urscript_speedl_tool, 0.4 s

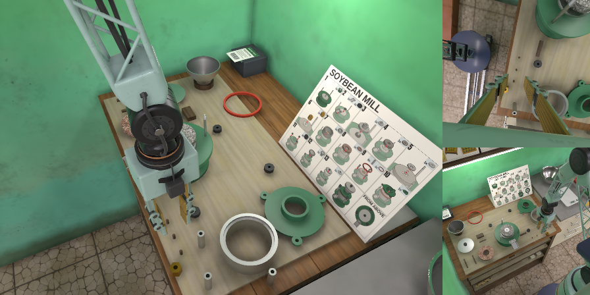R -113 707 450, 0 100 2, 86 -1 51, 48. Base. Camera 835, 0 72 70, 100 0 0

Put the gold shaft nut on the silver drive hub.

speedl(in_tool([-0.128, -0.066, 0.095, 0.02, 0.01, -0.06]), a=5)
rq_move(185)
set_base([0.000, 0.000, 0.000])
